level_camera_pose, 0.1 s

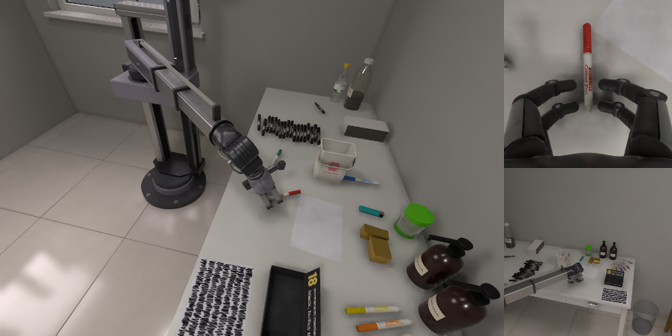R 113 595 510, 46 88 15, 31 0 -95, 28, tips 18 -22 131, 18 22 131, -18 22 131, -18 -22 130. Camera 606, 5 67 74, 100 -7 0
R528649378546588515531500405028t500500500i500500500m500500500r500500500

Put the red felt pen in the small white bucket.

R528650377544589514530500405028
